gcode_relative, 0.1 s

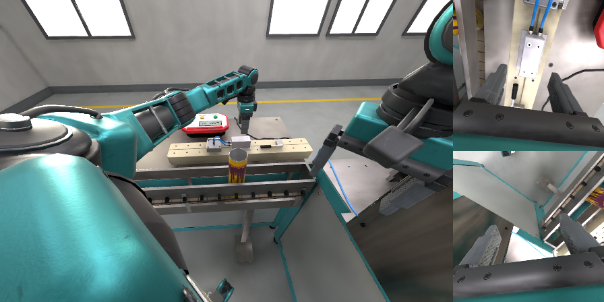R 347 0 1075, 0 0 -100, 0 100 0, 94. L 580 379 895, 0 0 -100, 70 71 -1, 66. Camera 102 54 1294, 54 48 -69, 66 -75 0

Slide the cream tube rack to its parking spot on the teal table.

T2 G91 G1 X0.3 Y-0.1 Z-1.3
